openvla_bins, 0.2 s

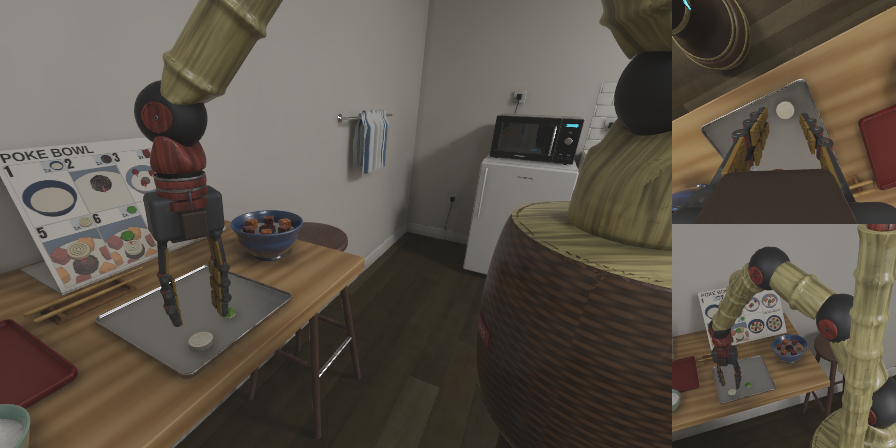R -212 124 525, -3 94 35, -80 19 -57, 51. Base. Camera 1242, 2 -94 -35

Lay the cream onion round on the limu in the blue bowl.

128 131 128 128 128 128 99 128 128 128
